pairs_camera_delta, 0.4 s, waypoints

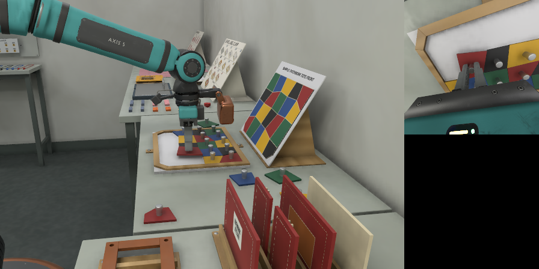R -39 30 1018, 2 95 31, -9 -31 95, 13. Camera 383, -1 -95 -31

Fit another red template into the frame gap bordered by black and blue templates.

position x=+2 y=+6 z=+3 rotation rx=+0.1 ry=+0.2 rz=+0.4 grip=-13
